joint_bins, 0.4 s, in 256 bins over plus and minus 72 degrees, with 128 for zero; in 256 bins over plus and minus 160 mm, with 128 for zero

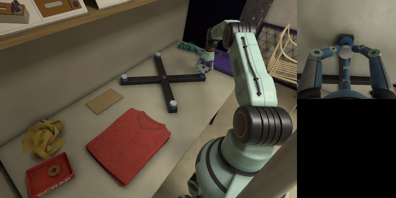R joints 55 63 54 4 61 -168, 385 -550 87, 0 1 -100, -36 93 1, 34, tips 0 -26 146, 21 12 146, -22 12 146. Torso joints 321. Base. Camera 64 472 761, 44 -57 -70, -77 -64 4

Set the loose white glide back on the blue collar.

128 130 127 128 127 128 35 128 128 128 128 128 128 128 128 128 128 128 128 128
